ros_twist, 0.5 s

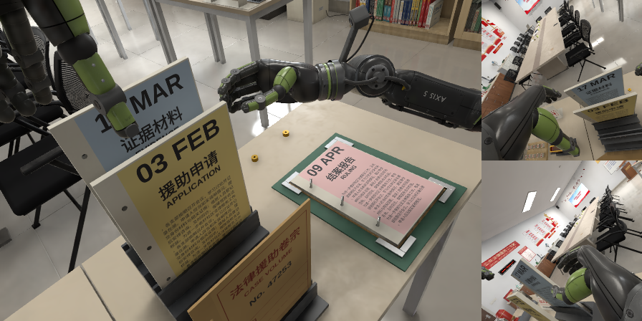R 547 -212 304, 26 97 0, 96 -26 11, 36, tips 15 21 124, 21 72 126, 4 72 125, -12 73 121, -27 75 109. L 515 30 450, 0 0 -100, -100 0 0, 96, tips 15 12 123, 21 -106 124, 4 -106 125, -13 -107 122, -28 -104 102. Camera 270 132 567, 49 -57 -66, -83 -53 -16

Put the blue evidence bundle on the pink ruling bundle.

right_twist: {linear: {x: 0.040, y: 0.116, z: 0.012}, angular: {x: -0.03, y: -0.06, z: 0.02}}
right_gripper: {position: 0.036}
right_thumb: {thumb_x: 0.000, thumb_y: 0.000, thumb_z: 0.000}
right_index: {index_x: 0.000, index_y: 0.000, index_z: 0.000}
right_middle: {middle_x: 0.000, middle_y: 0.000, middle_z: 0.000}
right_ring: {ring_x: 0.000, ring_y: 0.000, ring_z: 0.000}
right_little: {little_x: 0.000, little_y: 0.000, little_z: 0.000}
left_twist: {linear: {x: 0.000, y: 0.000, z: 0.000}, angular: {x: 0.00, y: 0.00, z: 0.00}}
left_gripper: {position: 0.096}
left_thumb: {thumb_x: 0.000, thumb_y: 0.000, thumb_z: 0.000}
left_index: {index_x: 0.000, index_y: 0.000, index_z: 0.000}
left_middle: {middle_x: 0.000, middle_y: 0.000, middle_z: 0.000}
left_ring: {ring_x: 0.000, ring_y: 0.000, ring_z: 0.000}
left_little: {little_x: 0.000, little_y: 0.000, little_z: 0.000}
